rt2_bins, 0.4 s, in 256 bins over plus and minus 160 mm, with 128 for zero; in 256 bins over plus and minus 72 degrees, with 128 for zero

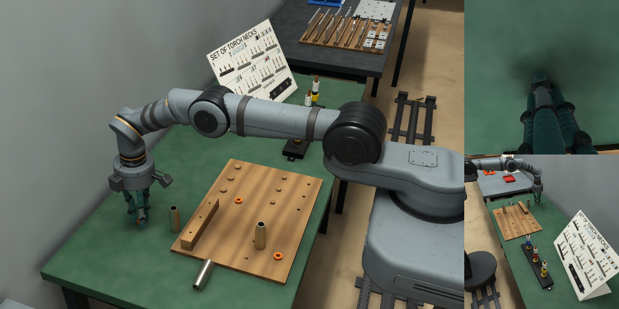R 733 -3 16, 3 0 -100, 68 -73 2, 20. Base. Camera 168 782 892, 29 -76 -58, -93 -36 0

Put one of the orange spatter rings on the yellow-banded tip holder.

0 98 79 165 128 128 128 255 128 128 128
